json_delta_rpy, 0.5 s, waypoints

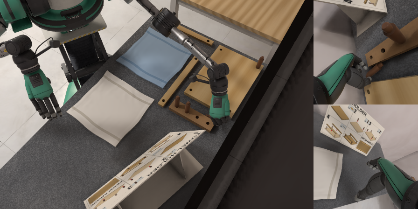R 456 -199 213, 0 0 -100, 100 0 0, 96, tips 15 -12 123, 21 106 124, 4 106 125, -13 107 122, -28 104 102. L 714 371 29, 14 36 -92, -73 67 15, 14, tips 15 -26 124, 16 -68 125, 6 -43 74, -10 -40 66, -21 -39 60. Base. Camera 1093 -113 1077, -46 23 -86, 46 89 0

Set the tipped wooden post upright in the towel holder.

{"right": {"position": {"x": 0.0, "y": 0.1, "z": 0.0}}, "left": {"position": {"x": 0.1, "y": -0.7, "z": -13.3}, "thumb": {"thumb_x": 0.1, "thumb_y": 0.2, "thumb_z": 0.0}, "index": {"index_x": -0.1, "index_y": -0.1, "index_z": 0.0}, "middle": {"middle_x": -0.3, "middle_y": -0.2, "middle_z": -0.6}, "little": {"little_x": -0.3, "little_y": 0.0, "little_z": -0.7}}, "base": {"forward": -0.1, "left": -0.1, "turn_left": 0.0}}
